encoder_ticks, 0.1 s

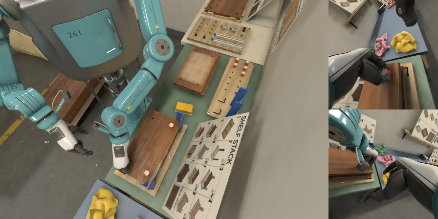R joints 17 30 -25 124 24 -84 44, 433 -163 221, -1 25 -97, 100 -1 -1, 47, tips 16 4 125, 16 89 125, 6 44 74. L joints 57 -2 -78 60 24 -57 53, 535 -72 126, 1 0 -100, -95 31 -1, 12, tips 15 -31 124, 24 -58 125, 6 -57 125. Torso joints 441. Base. Camera 719 62 808, -43 13 -89, 41 91 -6
2244,2385,1769,3459,2321,1094,2549,47,16,4,125,16,89,125,6,44,74,2697,2026,1164,2732,2316,1396,2652,12,15,-31,124,24,-58,125,6,-57,125,441,0,0,2048

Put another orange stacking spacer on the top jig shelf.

2244,2385,1769,3459,2321,1095,2549,47,16,4,125,16,89,126,6,44,74,2696,2026,1163,2730,2315,1398,2652,0,17,-41,122,23,-51,123,6,-54,124,441,0,0,2048
